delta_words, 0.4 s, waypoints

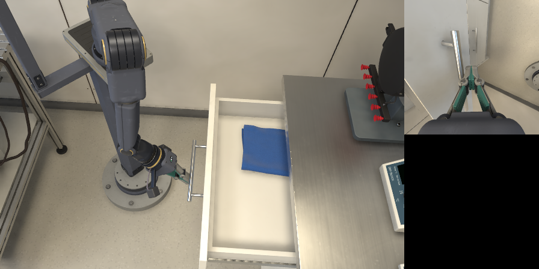R -24 936 469, 63 77 -4, -77 63 5, 0. Camera 1725, 2 83 55, 100 -2 0

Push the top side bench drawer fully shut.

R right 101 up 2 near 6 tipright 1
